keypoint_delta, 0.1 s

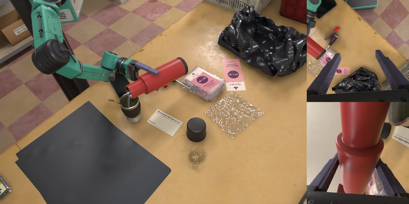R -80 721 659, 83 4 -55, -8 99 -6, 73. L -80 463 978, 0 100 0, -1 0 100, 80. Camera 856, -10 79 61, 99 12 0

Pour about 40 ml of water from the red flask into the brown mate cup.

R500499501497509498501488500 L499500501
